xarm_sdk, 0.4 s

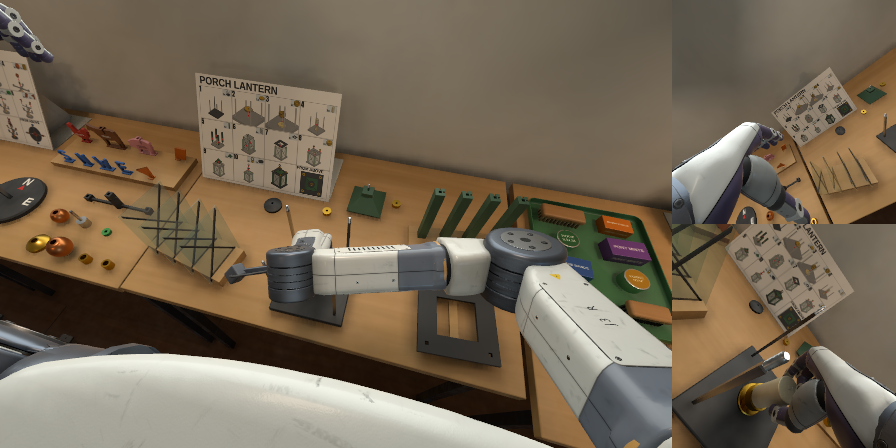R 396 137 874, 7 -14 -99, 97 26 3, 20, tips 15 22 124, 15 69 125, 6 45 63, -10 42 56, -22 42 51. L 358 485 1269, 0 0 -100, -100 0 0, 96, tips 15 12 123, 21 -106 124, 4 -106 125, -13 -107 122, -28 -104 102. Base. Head 14 55. Camera 120 17 1453, 56 14 -82, 24 -97 0
right.set_servo_cartesian([395.7, 137.3, 873.8, 178.0, 8.9, 104.7])
right.set_gripper_position(177)
right.move_thumb(14.9, 21.6, 124.3)
right.move_index(14.8, 68.6, 125.3)
right.move_middle(6.4, 44.6, 63.1)
right.move_ring(-10.5, 42.2, 56.0)
right.move_little(-21.9, 41.8, 50.6)
left.set_servo_cartesian([358.0, 485.0, 1268.8, 180.0, 0.0, -90.1])
left.set_gripper_position(850)
left.move_thumb(15.0, 12.0, 123.1)
left.move_index(21.1, -105.7, 124.2)
left.move_middle(4.0, -106.2, 125.3)
left.move_ring(-12.6, -106.9, 121.5)
left.move_little(-28.2, -104.4, 102.2)
base.move(0.0, 0.0, 0.0)
head.move(13.7, 55.1)

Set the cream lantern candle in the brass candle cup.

right.set_servo_cartesian([395.5, 137.3, 864.6, 178.0, 8.9, 104.7])
right.set_gripper_position(45)
right.move_thumb(16.2, 33.8, 121.6)
right.move_index(16.0, 57.5, 122.7)
right.move_ring(-10.7, 42.5, 55.8)
right.move_little(-21.5, 41.8, 50.5)
left.set_servo_cartesian([357.8, 485.2, 1268.7, 180.0, 0.0, -90.1])
base.move(0.0, 0.1, 0.0)
